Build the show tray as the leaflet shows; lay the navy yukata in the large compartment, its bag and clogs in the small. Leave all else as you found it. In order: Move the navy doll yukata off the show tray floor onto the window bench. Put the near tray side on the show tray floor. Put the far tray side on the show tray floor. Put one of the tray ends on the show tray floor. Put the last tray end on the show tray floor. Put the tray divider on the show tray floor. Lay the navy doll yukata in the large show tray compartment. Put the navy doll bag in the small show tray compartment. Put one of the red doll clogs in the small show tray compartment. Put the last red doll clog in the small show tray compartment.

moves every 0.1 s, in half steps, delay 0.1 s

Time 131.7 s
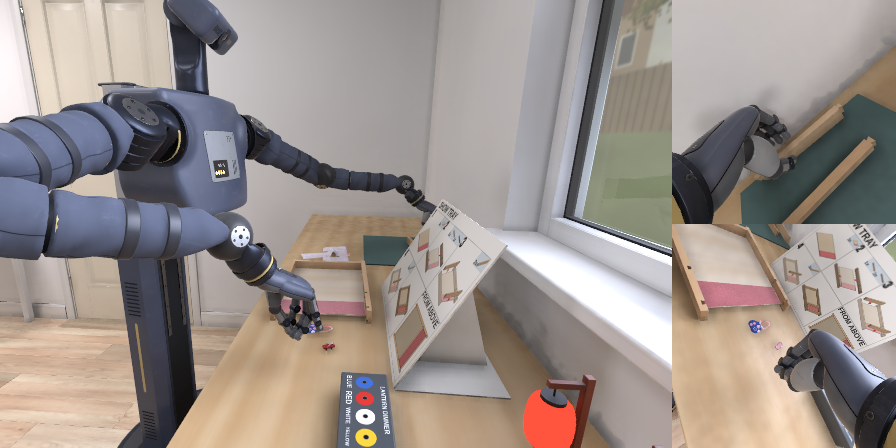C514 R481584390500600500582500557000t512549621i521549625m503550625r488551622l472587610e406513322 L596584559511599499403511523026t515474624i521433626m504432625r487432622l472430609e489531565

L511510500
L506504500
hold
hold
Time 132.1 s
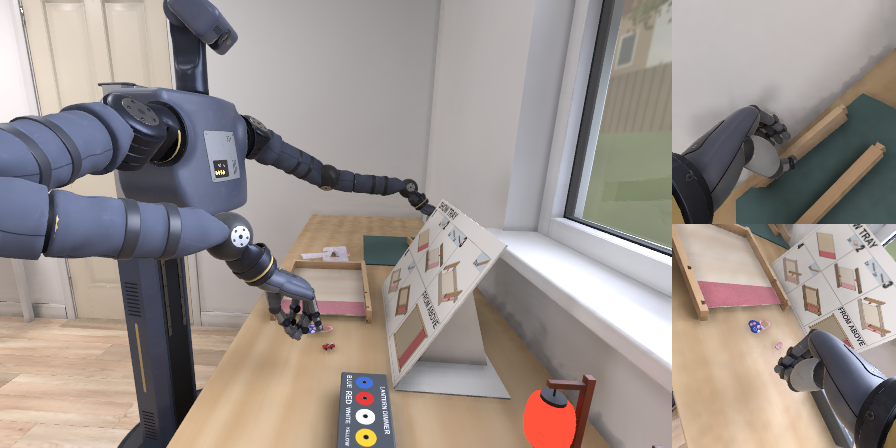C514 R481583390500600500582500557000t512549621i521549625m503550625r488551622l472587610e406513322 L599587559511599499403511522026t515474624i521433626m504432625r487432622l472430609e492532561

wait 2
L500508500
L500518500
L501522498
L501520498
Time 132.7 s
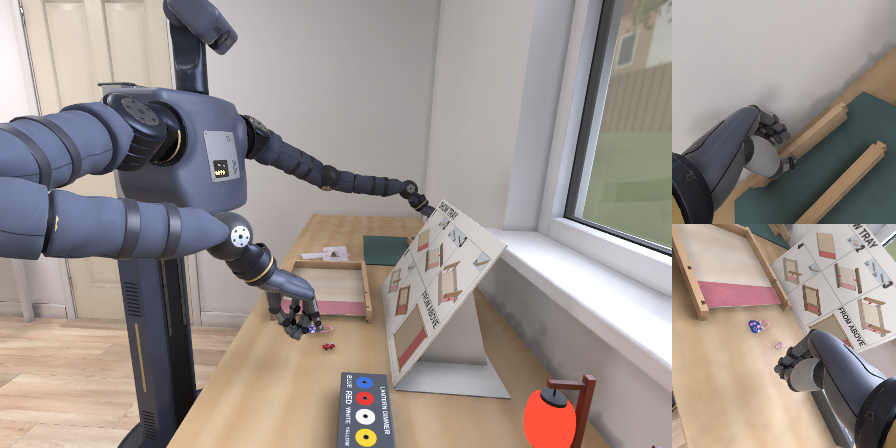C514 R481583390500600500582500557000t512549621i521549625m503550625r488551622l472587610e406513322 L599589559512599499403511523026t515474624i521433626m504432625r487432622l472430609e493532560

L501518498
L502518501
L503512499
hold
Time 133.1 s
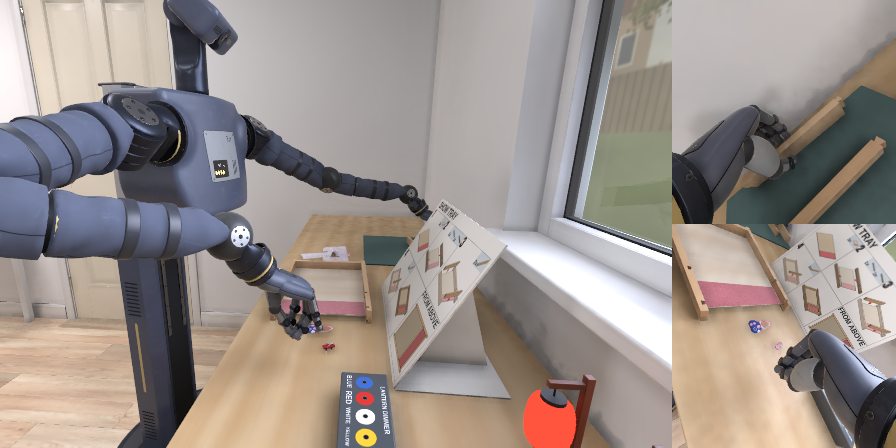C514 R481583390500600500582500557000t512549621i521549625m503550625r488551622l472587610e406513322 L599592559511599499403511522026t515474624i521433626m504432625r487432622l472430609e494534558

hold
hold
L497500501t500495500i500505500m500505500r500505500l500505500
hold
Lt500495500i500506500m500505500r500505500l500505500
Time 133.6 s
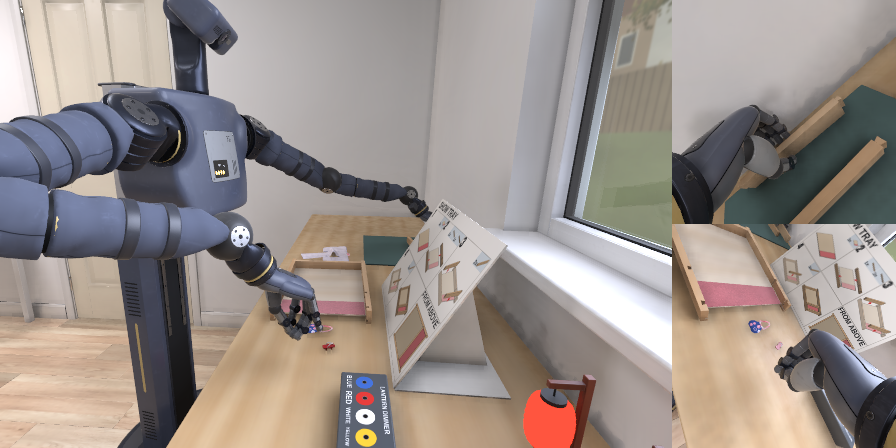C514 R481583390500600500582500557000t512549621i521549625m503550625r488551622l472587610e406513322 L600593558512599499403511522024t515473624i521434626m504433625r487433622l472431609e494534557

Lt500496500i500506500m500505500r500505500l500505500
Lt500496500i500506500m500505500r500505500l500505500
Lt500496500i500506500m500505500r500505500l500506500
Lt499500500i500501500m500505500r500505500l500506500
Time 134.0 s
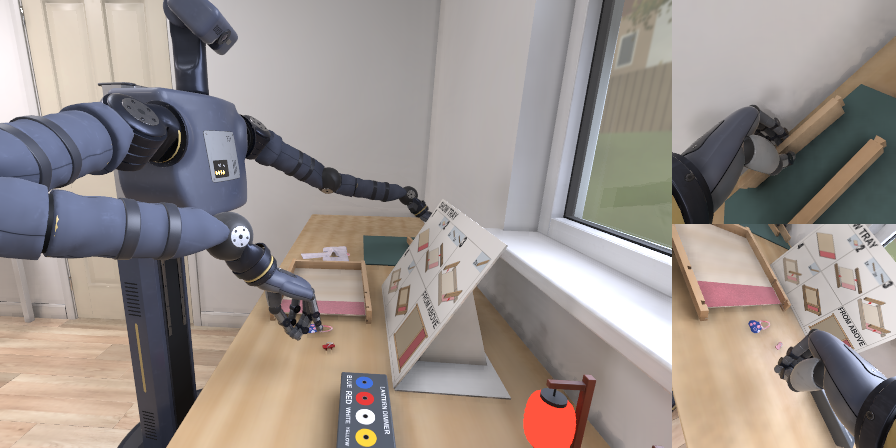C514 R481583390500600500582500557000t512549621i521549625m503550625r488551622l472587610e406513322 L599594559512599499403511522012t515468625i521441626m504440625r487440622l472439609e494534558

Lm500505500r500505500l500506500
L500500500i500500499m500506500r500505500l500505500
Lt501491498i499506498m500502499r500505500l500504500
Lt502477492i499513495m501504497
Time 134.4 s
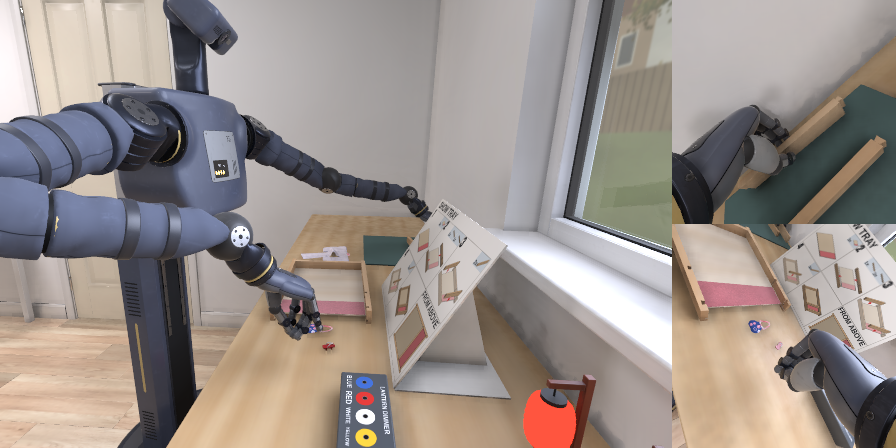C514 R481584390500600500582500557000t512549621i521549625m503550625r488551622l472587610e406513322 L600593559512599499403511522010t515469625i521442626m504445626r487447622l472446609e494534558

Lt504465484i499519492m501507495
Lt504463482i499520491m501509495r501506497
Li498521491r502508496
Li497521491
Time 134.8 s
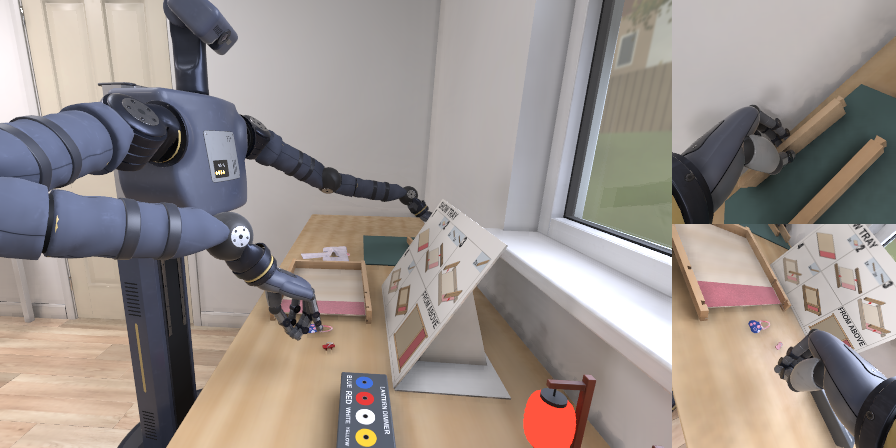C514 R481583390500600500582500557000t512549621i521549625m503550625r488551622l472587610e406513322 L600594559511599499403511522006t516465624i522443625m504445625r487448623l472448609e494534558

Lt503466483i501523490r501505498
Lt501467484i502525489m500509495r500502499
hold
hold
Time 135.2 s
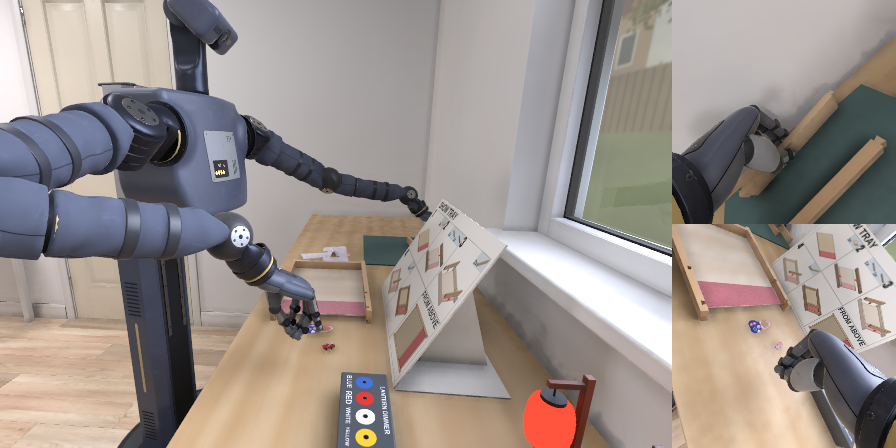C514 R481583390500600500582500557000t512549621i521549625m503550625r488551622l472587610e406513322 L600594559511599499403511522005t519464624i520442626m504446625r488451621l472448609e494534558

L500490500
L498478499t499467483i500524489r501503499
L494462500
L485452499500502500500
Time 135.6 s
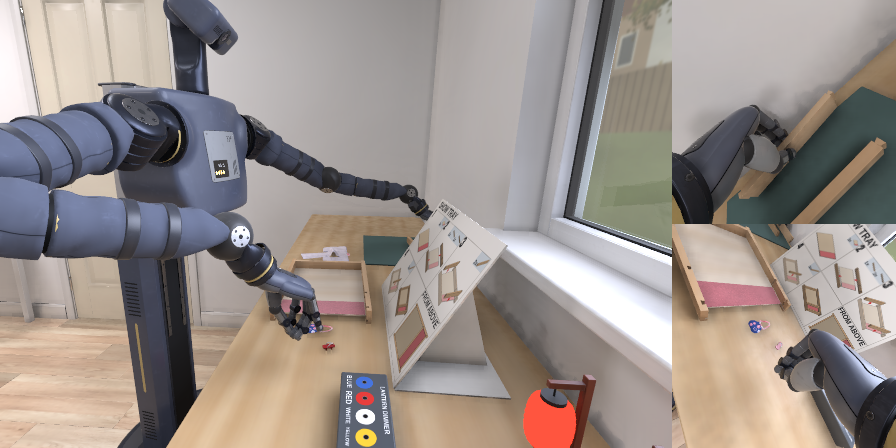C514 R481584390500600500582500557000t512549621i521549625m503550625r488551622l472587610e406513322 L599591558511599499403511522005t518464624i520442626m504446625r488451621l472448609e493533559

L471454498500508500500t498467484m501508496
L455464494500512500500
L443476492500516500500
L441484492500518500500
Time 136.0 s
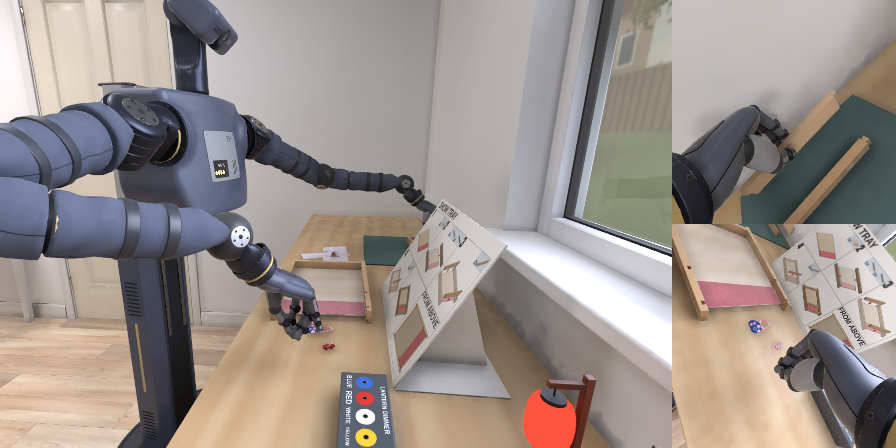C514 R481584390500600500582500557000t512549621i521549625m503550625r488551622l472587610e406513322 L593582558512599499404511527005t518464624i521442626m504446625r488450622l472448609e486531568

L442488490499520502500t497467484r501505498e454478545
L444488490499520502500
L444488490500520500500
L443490488500520500500
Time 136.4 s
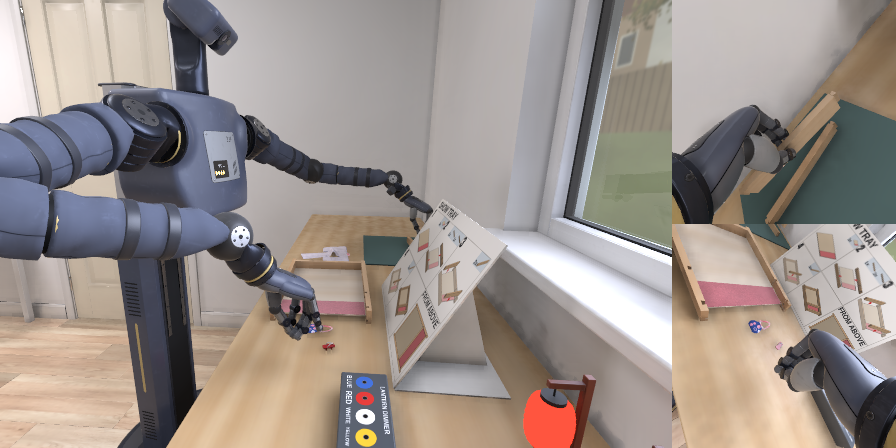C514 R481584390500600500582500557000t512549621i521549625m503550625r488551622l472587610e406513322 L581579556511599498409511541005t518464624i521442626m504446625r488450622l472448609e476527578

L443490486497520501500
L447492483497520501500t496467483
L451492478500520500500
L453494472500522500500
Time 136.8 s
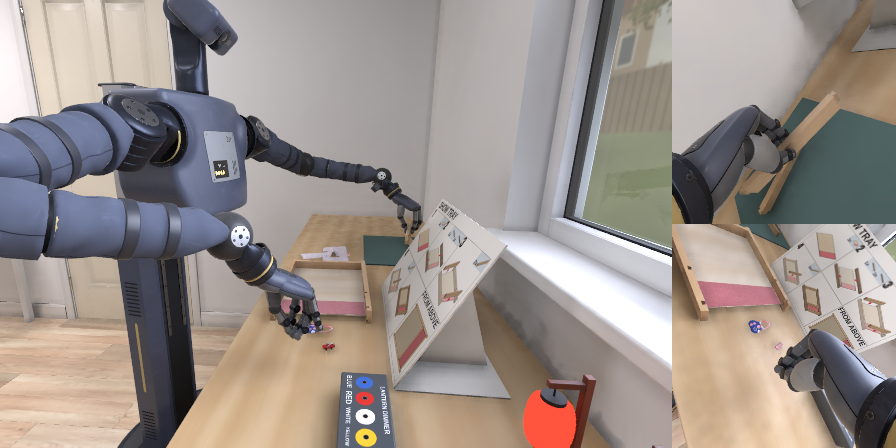C514 R481583390500600500582500557000t512549621i521549625m503550625r488551622l472587610e406513322 L568577553511599496416511554005t518464624i521443626m504446625r488450622l472448609e467521585

L455494471499522502500
L456496469499522502500
L457498467500522500500
L457498465500520500500
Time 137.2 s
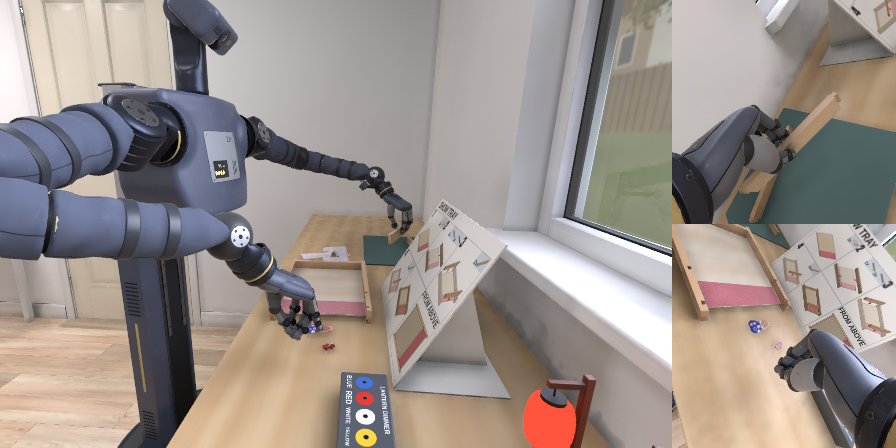C514 R481583390500600500582500557000t512549621i521549625m503550625r488551622l472587610e406513322 L558576546510599495426511567005t517465624i521443626m504446625r488450622l472448609e463515588

L457498467500520500500t495467484m500508496r500506497
L458498468499522502500
L458500468499522502500
L459498466500522500500r501505498
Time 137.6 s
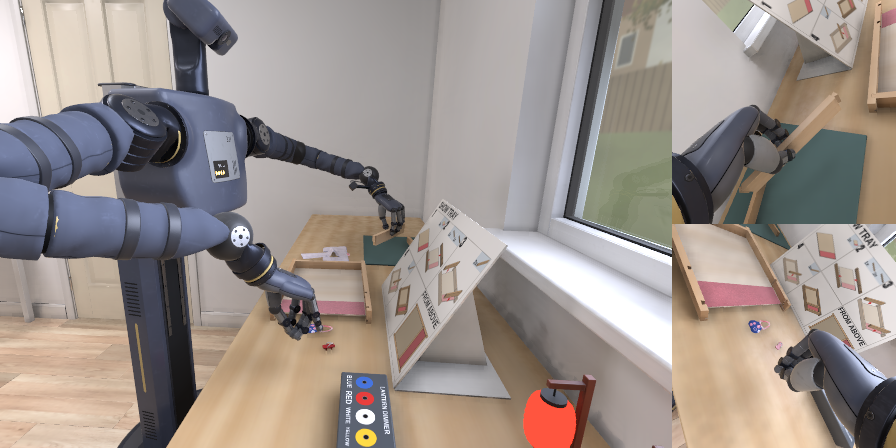C514 R481583390500600500582500557000t512549621i521549625m503550625r488551622l472587610e406513322 L549576539509599494438511578005t517465624i521443626m504446625r487450622l472448609e460510590

L460500464500522500500
L460500464502522501500
L457500465502520501500
L459498466500520500500
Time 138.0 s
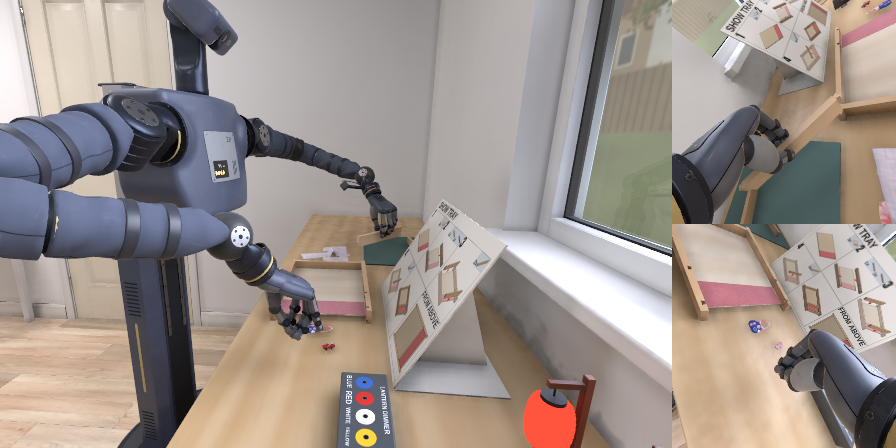C514 R481583390500600500582500557000t512549621i521549625m503550625r488551622l472587610e406513322 L540576531508599493452510587006t516465624i521443626m504446625r486449623l472448609e459507591

L459498466499522502500
L459498466499522502500
L459498466500522500500
L459498466500522500500
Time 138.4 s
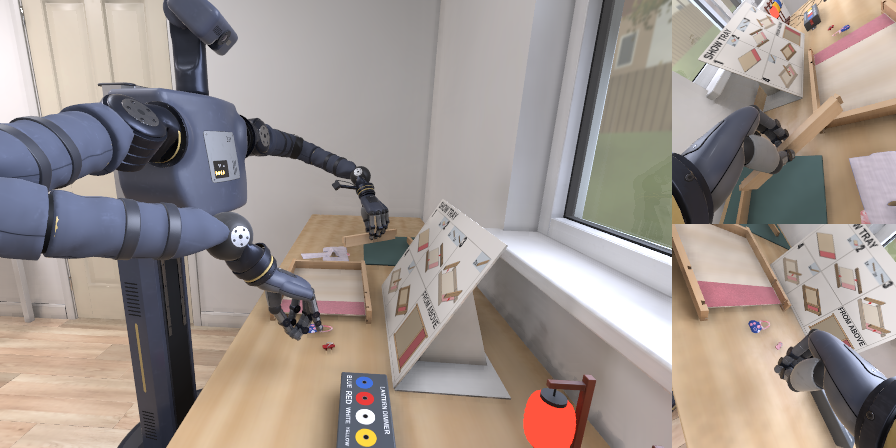C514 R481583390500600500582500557000t512549621i521549625m503550625r488551622l472587610e406513322 L531575524507599492466510594006t516465624i521443626m504446625r486449623l472448609e459505591

L459498466500520500500
L460500464500520500500
L460500464500522500500
L458498463499522502500
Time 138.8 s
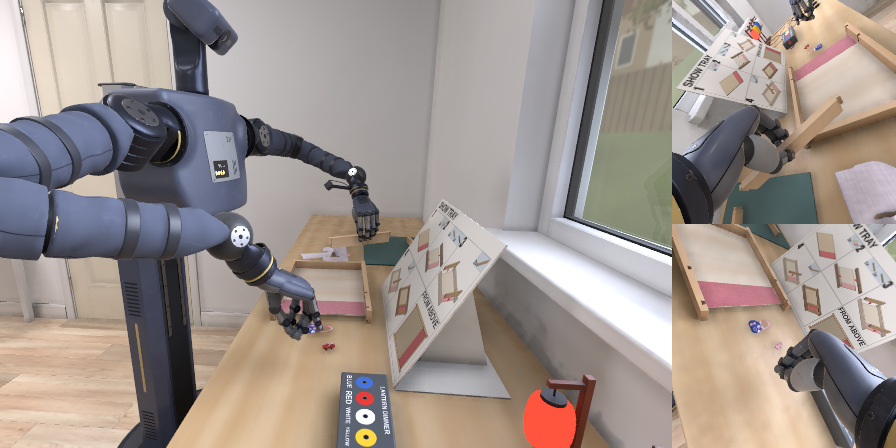C514 R481583390500600500582500557000t512549621i521549625m503550625r488551622l472587610e406513322 L521575516506599492482509598006t516465624i521443626m504446625r486449623l472448609e459506591

L459498460499520502500t495467484m501507497r502506497
L463500455500518500500
L467502450500518500500
L472500443500516500500r502509495
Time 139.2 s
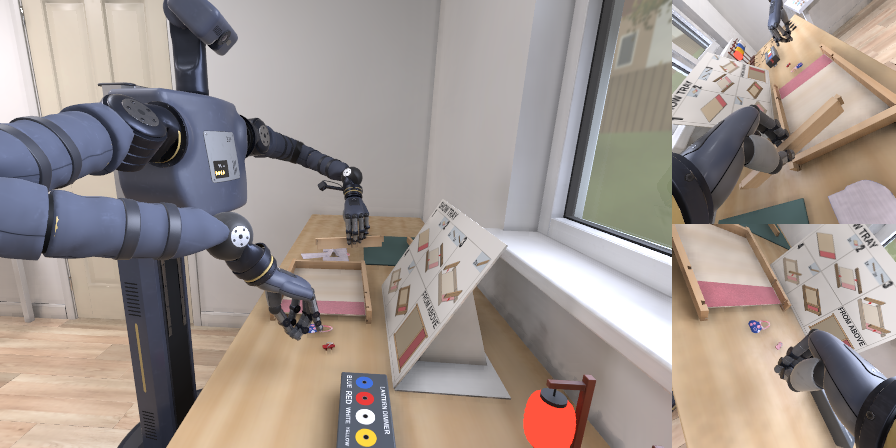C514 R481583390500600500582500557000t512549621i521549625m503550625r488551622l472587610e406513322 L513575507504600491497509600006t515465624i521444626m504446625r487448623l472448609e460511590

L476500436500514500500
L480500433502512501500
L483500430500510500500
L485502429500510500500
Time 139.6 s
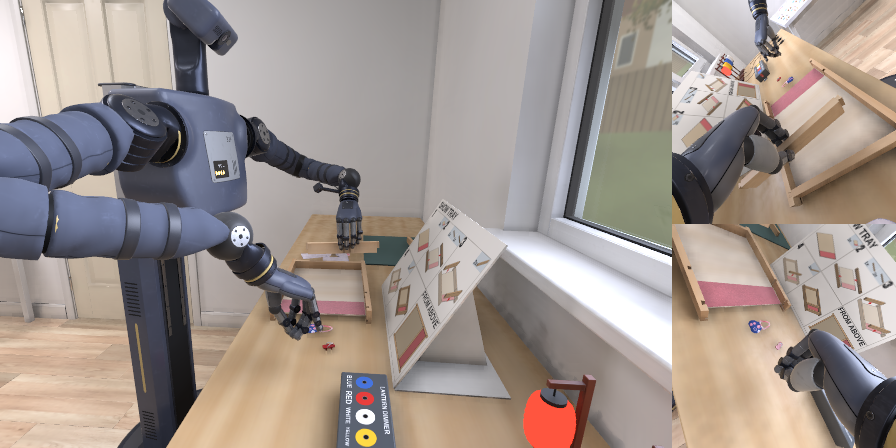C514 R481583390500600500582500557000t512549621i521549625m503550625r488551622l472587610e406513322 L507575494503600491508509599006t515465624i521444626m504446625r487449622l472448609e464525585

L485502429500510500500
L485500431500510500500
L485502431500510500500
L483504430500510500500
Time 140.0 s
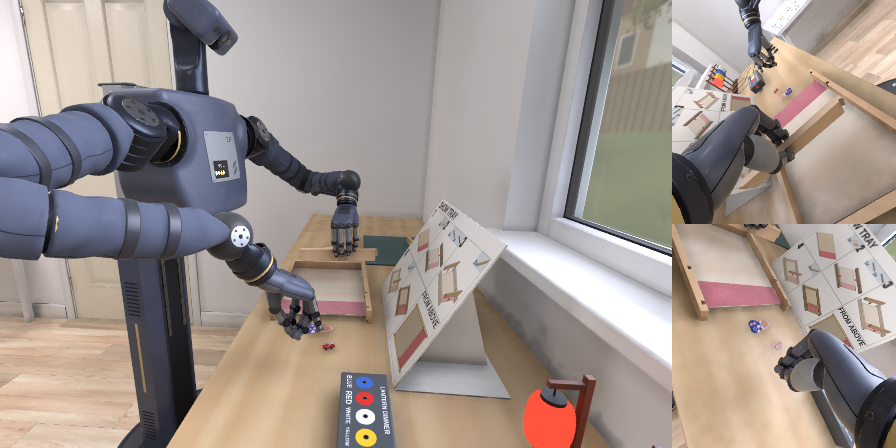C514 R481583390500600500582500557000t512549621i521549625m503550625r488551622l472587610e406513322 L504576478502600491516508598006t515465624i521444626m504446625r487449622l472448609e472538574

L484502428500510500500
L485500429498510499500
L484502428498510499500
L484504426500510500500
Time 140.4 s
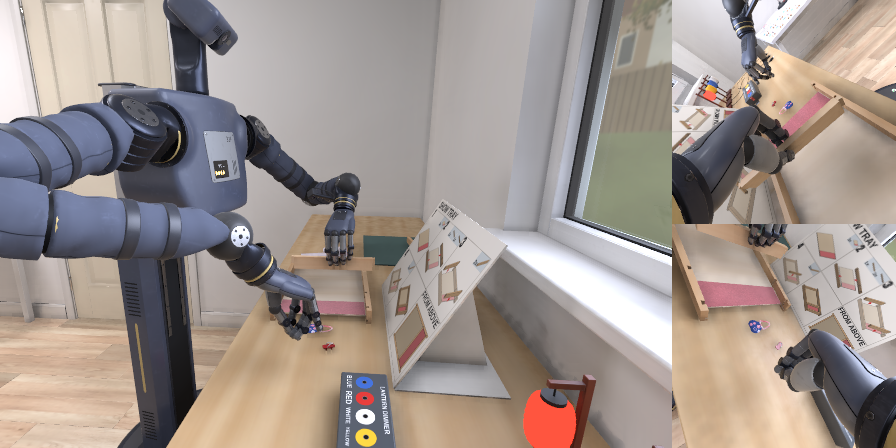C514 R481583390500600500582500557000t512549621i521549625m503550625r488551622l472587610e406513322 L500576462501600491524508597006t515465624i521444626m504446625r487449622l472448609e480548561

L484504426500508500500
L486502427500508500500
L487504429500510500500
L487510431500510500500
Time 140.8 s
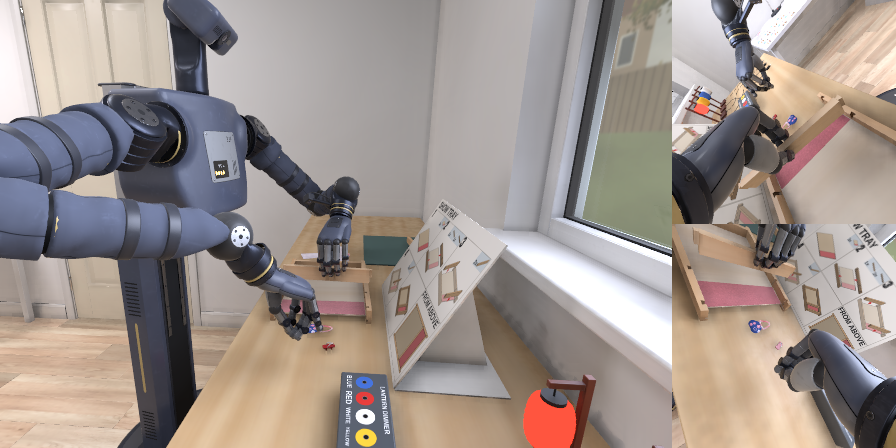C514 R481584390500600500582500557000t512549621i521549625m503550625r488551622l472587610e406513322 L497577446500600491530508595006t515465624i521444626m504446625r487449622l472448609e487554545

L491520443498506499500
L493526459
L497524473
L500518483
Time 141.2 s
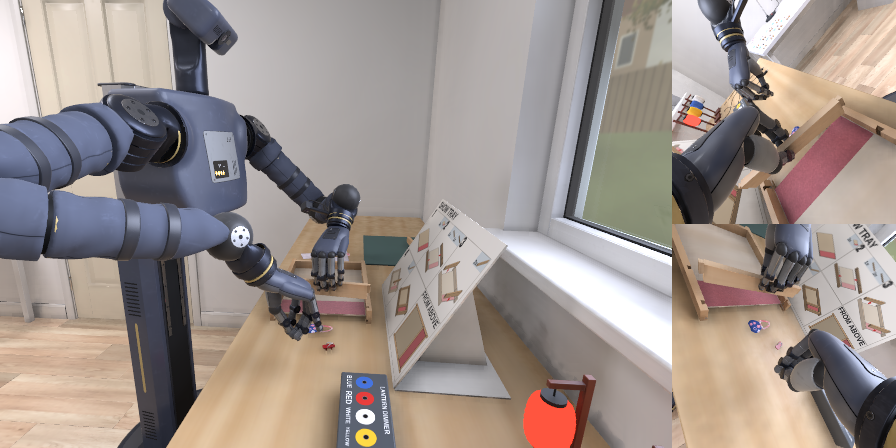C514 R481584390500600500582500557000t512549621i521549625m503550625r488551622l472587610e406513322 L495581433500600491535508593006t515465624i521444626m504446625r487449622l472448609e489557533

L501508492500500500500
hold
hold
L499500502
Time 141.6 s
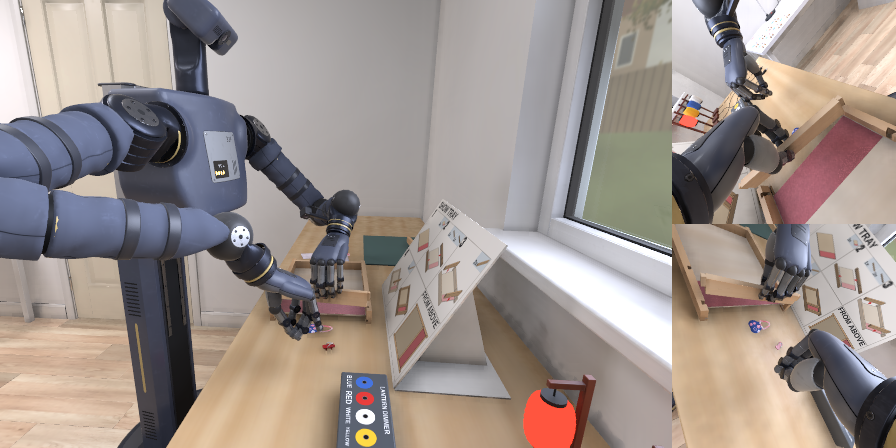C514 R481584390500600500582500557000t512549621i521549625m503550625r488551622l472587610e406513322 L495584431500600491535508593006t515465624i521444626m504446625r487449622l472448609e489558531

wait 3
L500500500500496500500
L500502500501492498500
L499504502501488498500
L497504501503486499500
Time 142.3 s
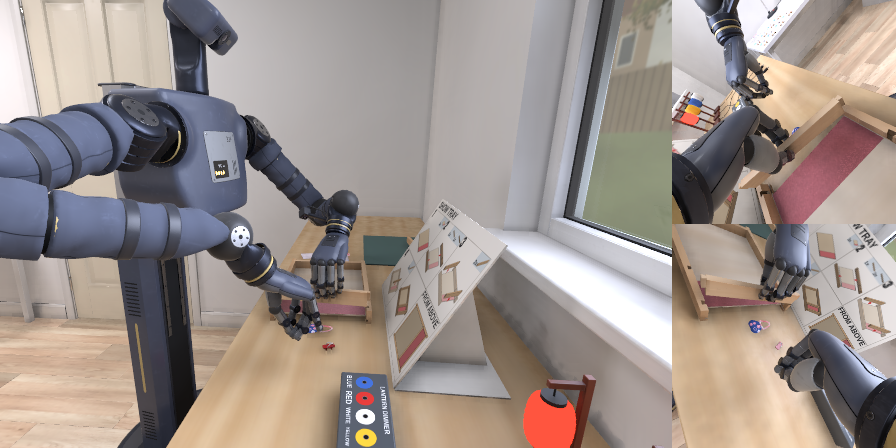C514 R481584390500600500582500557000t512549621i521549625m503550625r488551622l472587610e406513322 L495584431501600491532508594006t515465624i521444626m504446625r487449622l472448609e488558531

L498504499503486499500
L499504497501488498500
L499504497501490498500
L500506500
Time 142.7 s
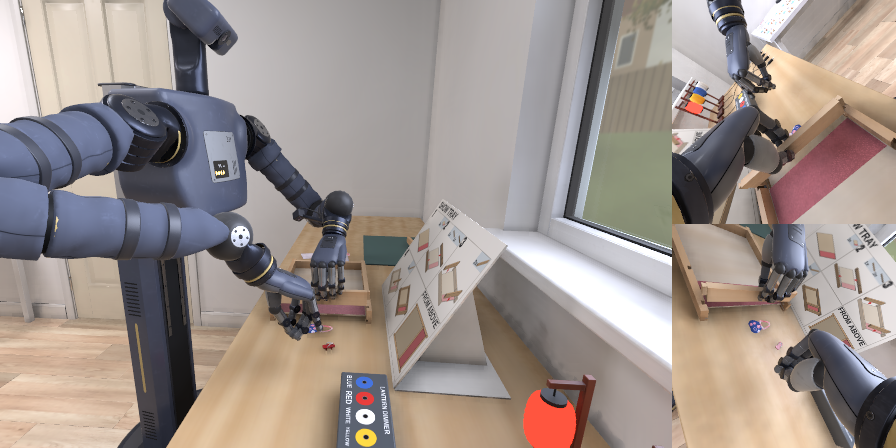C514 R481584390500600500582500557000t512549621i521549625m503550625r488551622l472587610e406513322 L494585431503600493522506597006t515465624i521444626m504446625r487449622l472448609e486560532

L500506500500498500500
L500506500
hold
hold
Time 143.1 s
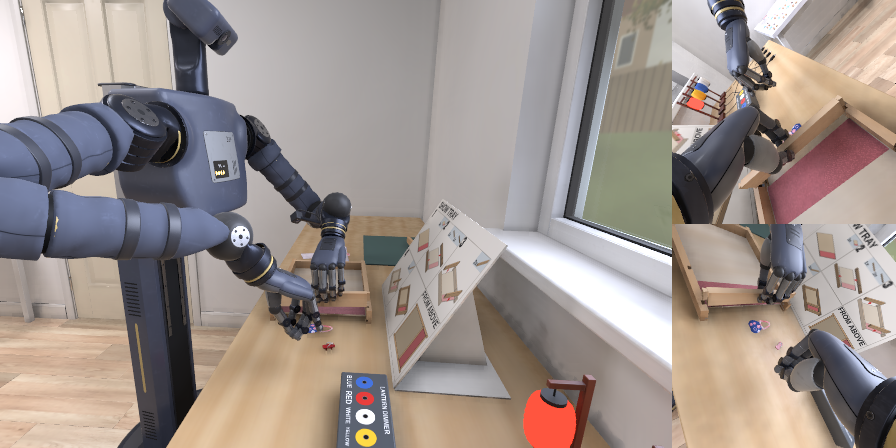C514 R481584390500600500582500557000t512549621i521549625m503550625r488551622l472587610e406513322 L494587431503600493520506598006t515465624i521444626m504446625r487449622l472448609e485560532

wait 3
L499500502
L497500503
L497502501m500506497r502510495
L500504500
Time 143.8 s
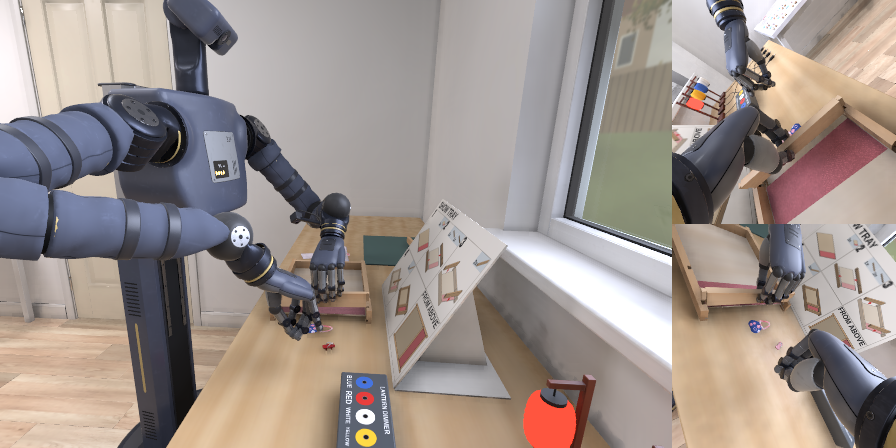C514 R481584390500600500582500557000t512549621i521549625m503550625r488551622l472587610e406513322 L494587431503600493520506598006t515465624i521444626m504446625r487449622l472448609e485560532

L500504500
L500504500
L500506500501500503500
L502508501501500504500
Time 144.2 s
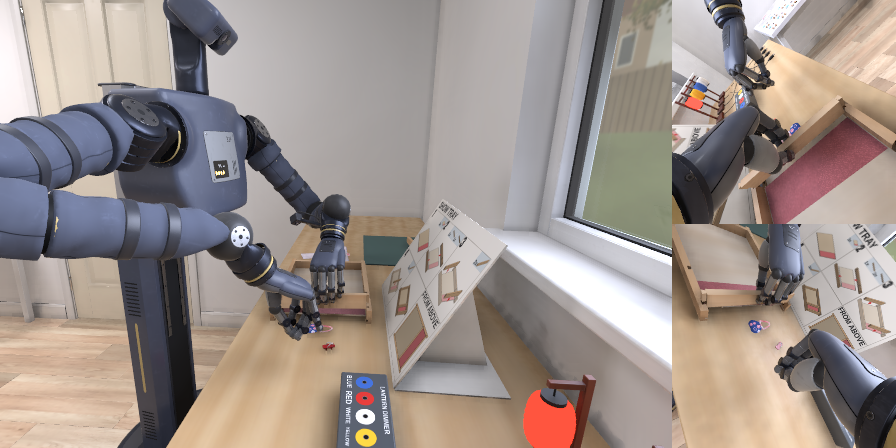C514 R481584390500600500582500557000t512549621i521549625m503550625r488551622l472587610e406513322 L494588431503600493520506598006t515465624i521444626m504446625r488449622l472448609e485561533

L502508501
L501508503499498502500
hold
L500502500
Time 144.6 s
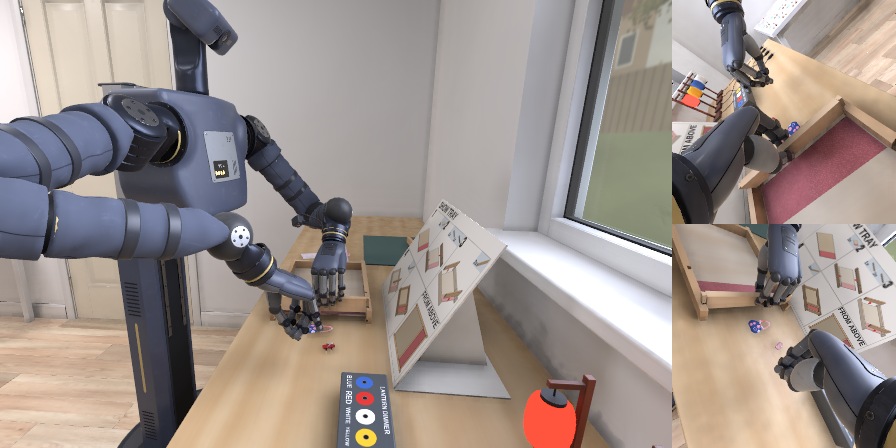C514 R481584390500600500582500557000t512549621i521549625m503550625r488551622l472587610e406513322 L494590432501600493519506598006t515465624i521444626m504446625r488449622l472448609e484561533

Lr501509495
hold
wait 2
L500500500500502500500
L500502500t497468484
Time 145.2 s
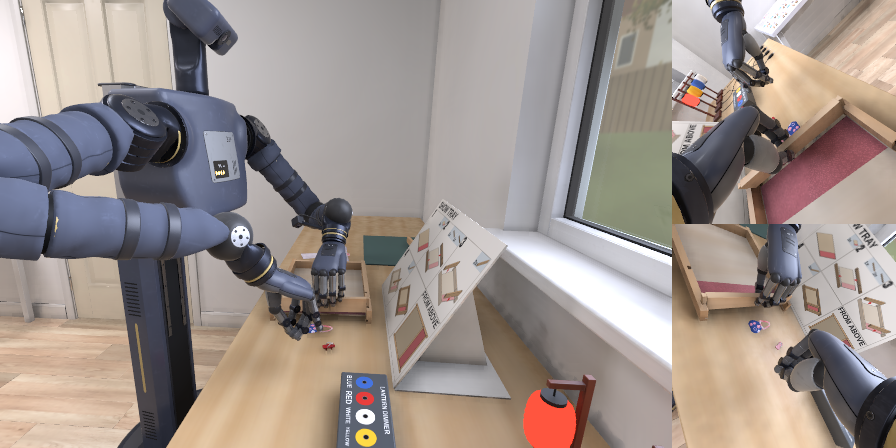C514 R481584390500600500582500557000t512549621i521549625m503550625r488551622l472587610e406513322 L494590431501600493519507598006t515465624i521444626m504446625r488449622l472448609e484561533

L500504500
hold
hold
hold
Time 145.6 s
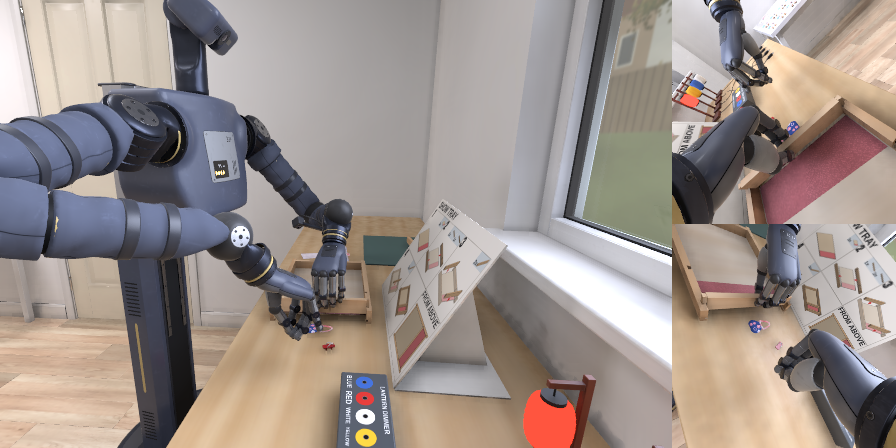C514 R481584390500600500582500557000t512549621i521549625m503550625r488551622l472587610e406513322 L494590431500600493520507598006t515466624i521444626m504446625r488449622l472448609e484561533

L498502499
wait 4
L503500499
hold
hold
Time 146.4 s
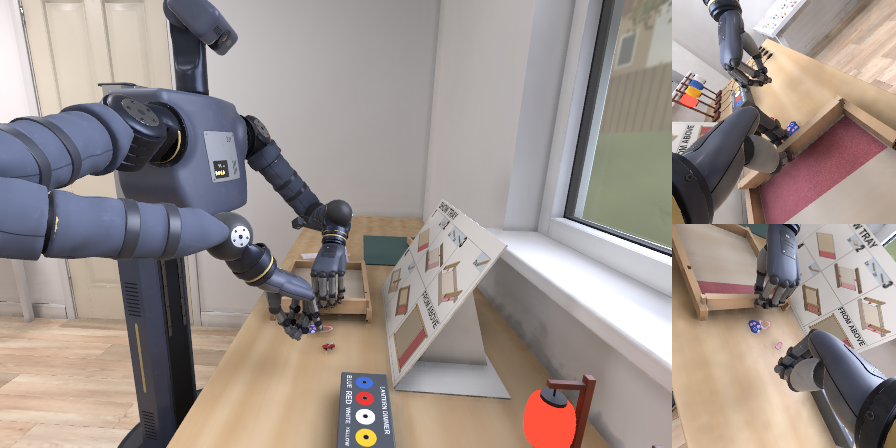C514 R481583390500600500582500557000t512549621i521549625m503550625r488551622l472587610e406513322 L494591431500600493520507598006t515466624i521444626m504446625r488449622l472448609e484561533

hold
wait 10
L501502498499500502500
hold
L500502500
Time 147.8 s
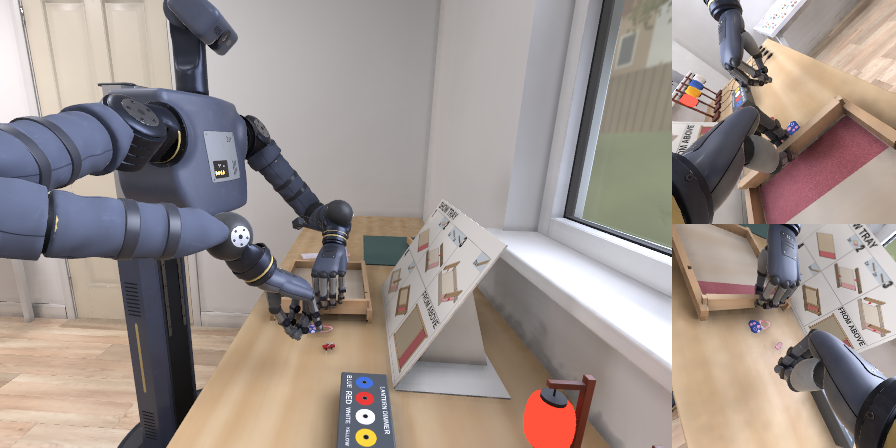C514 R481583390500600500582500557000t512549621i521549625m503550625r488551622l472587610e406513322 L495591431500600493520507598006t515466624i521444626m504446625r488449621l472448609e484561532

L498502499
L499504497
Lt497467485m500505498r501508496
L501504498
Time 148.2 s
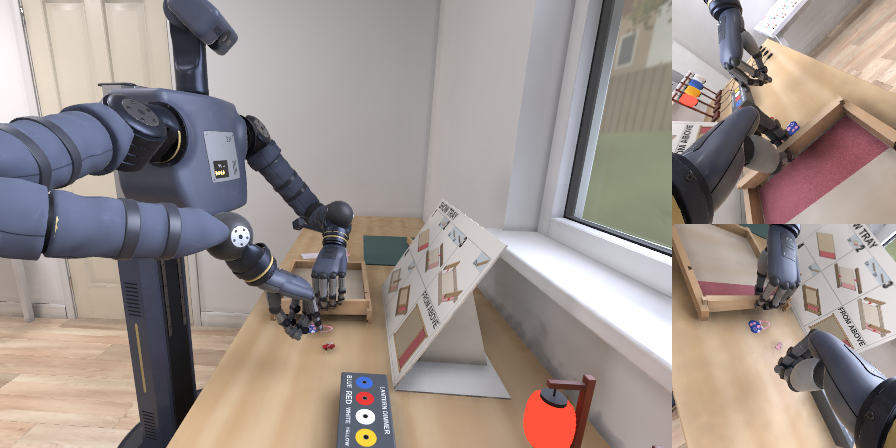C514 R481583390500600500582500557000t512549621i521549625m503550625r488551622l472587610e406513322 L494591431500600493520507598006t515466624i521444626m504446625r488449621l472448609e484561532

hold
L501504498
hold
L500504500
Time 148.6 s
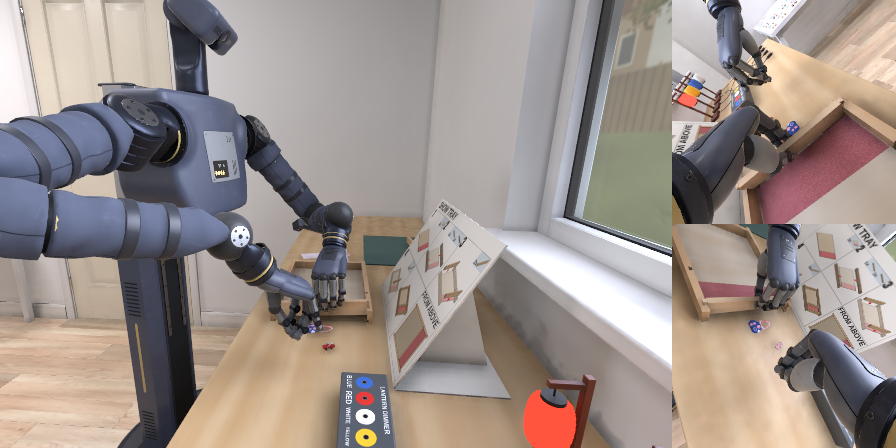C514 R481583390500600500582500557000t512549621i521549625m503550625r488551622l472587610e406513322 L494592430500600493520507598006t515466624i521445626m503446625r487450621l472448609e484562532

L498504499
L500504500
L500504500
L500504500
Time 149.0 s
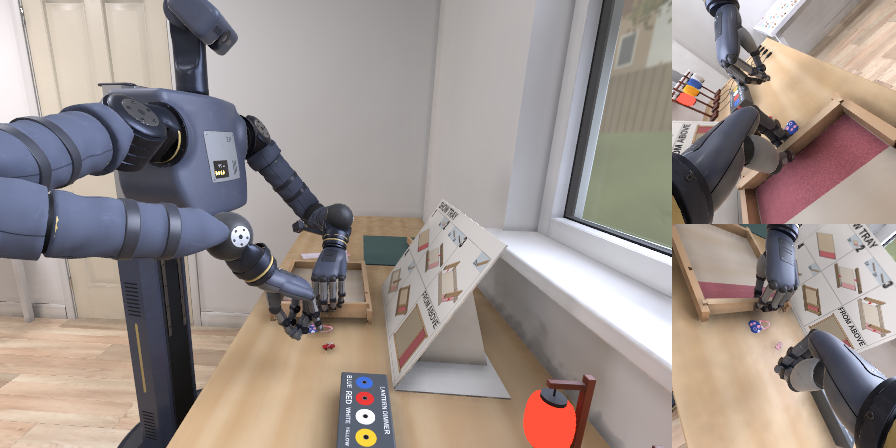C514 R481583390500600500582500557000t512549621i521549625m503550625r488551622l472587610e406513322 L494593430500600493520507598006t515466624i521445626m503446625r487450621l472448609e484562532

L500504500
L500504500
L500504500
L500504500
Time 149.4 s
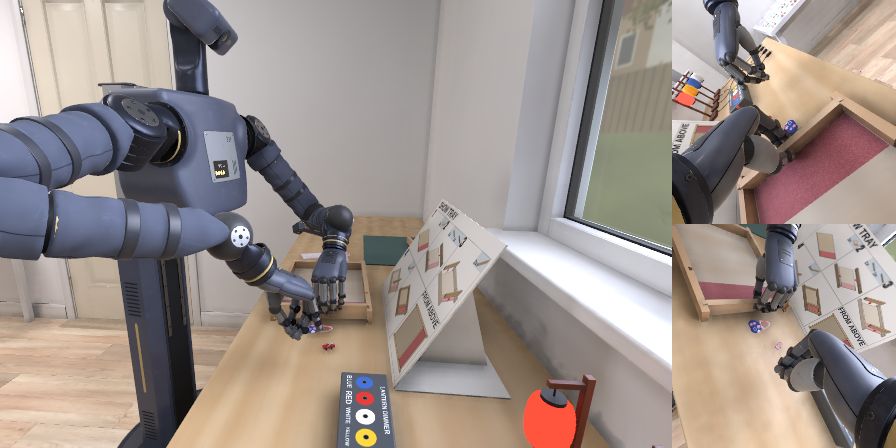C514 R481583390500600500582500557000t512549621i521549625m503550625r488551622l472587610e406513322 L494594430500600493520507598006t515466624i521445626m503446625r487450621l472448609e483562532

L500504500
L500506500
L500506500
L499508502
L499510502
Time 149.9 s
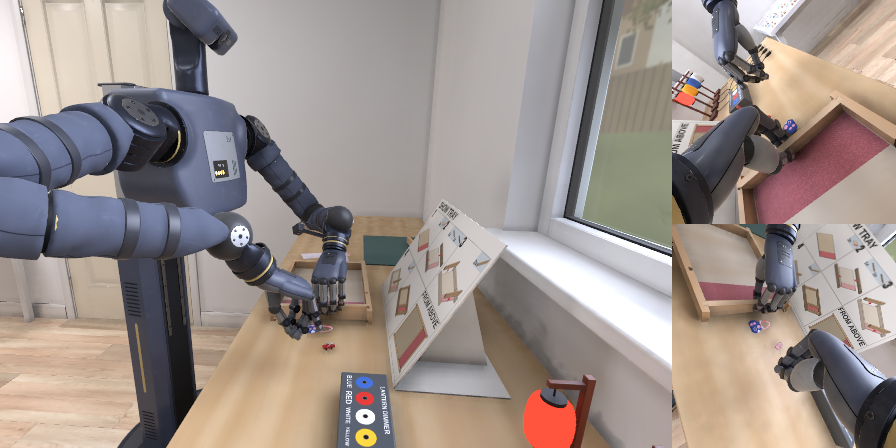C514 R481583390500600500582500557000t512549621i521549625m503550625r488551622l472587610e406513322 L494594430500600493520507598006t515466624i521445626m503446625r487450621l472448609e483562532

L500500500
hold
hold
hold
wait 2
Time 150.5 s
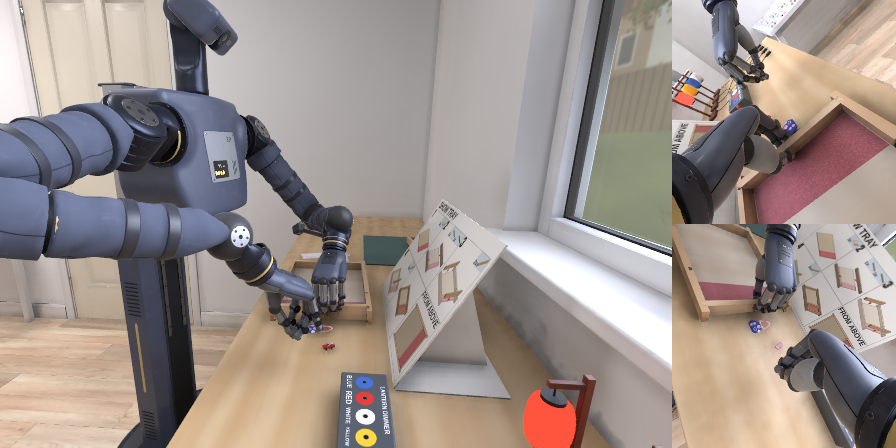C514 R481583390500600500582500557000t512549621i521549625m503550625r488551622l472587610e406513322 L494594430500600493520507598006t515466624i521445626m503446625r487450621l472448609e483562532

hold
L500506500501500503500
L500514500501500504500
L500516500
L500518500t498467485i498522489m501504499r502507497
hold
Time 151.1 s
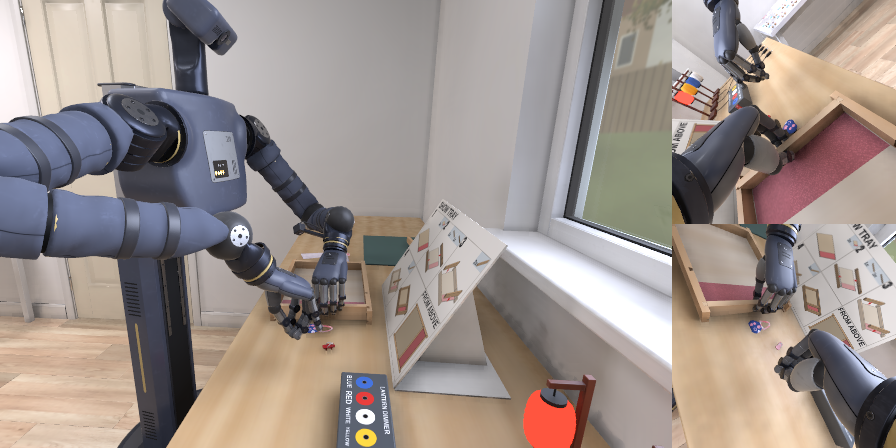C514 R481583390500600500582500557000t512549621i521549625m503550625r488551622l472587610e406513322 L494595430498600493519507598006t515466624i521445625m503446625r487450621l472448609e483562532

L499518502t505463482i498519491m501508495r501504499
L499518502
hold
L496516501
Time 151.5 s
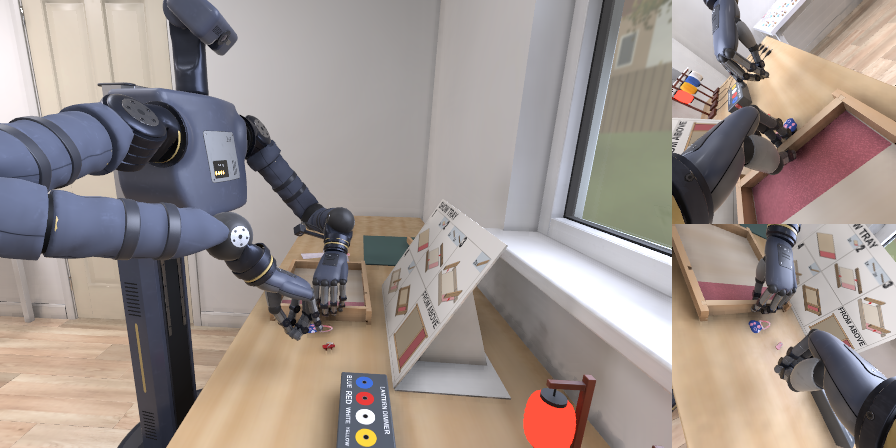C514 R481584390500600500582500557000t512549621i521549625m503550625r488551622l472587610e406513322 L495595430498600493519507598006t518466624i526445626m504447624r487449622l472448609e483562532

L496518501
hold
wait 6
L498504499
L497506501
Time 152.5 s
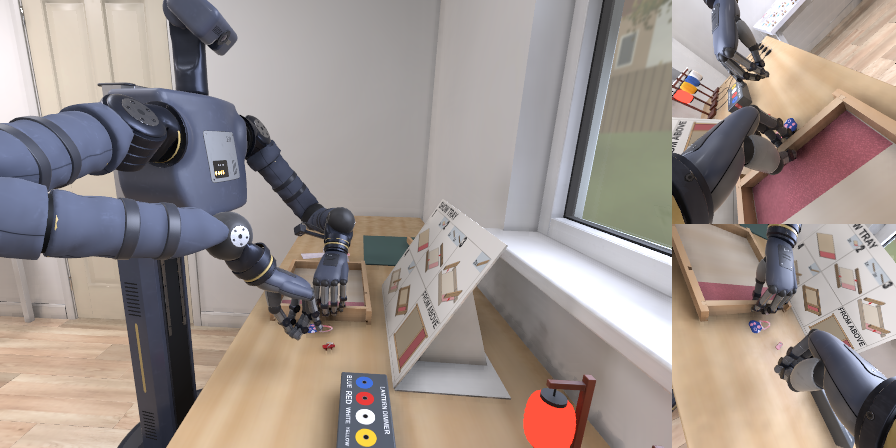C514 R481583390500600500582500557000t512549621i521549625m503550625r488551622l472587610e406513322 L495595430498600493519507598006t518466624i527445626m504447624r487449622l472448609e483562532

L496504501
L495500502
L497500503
hold
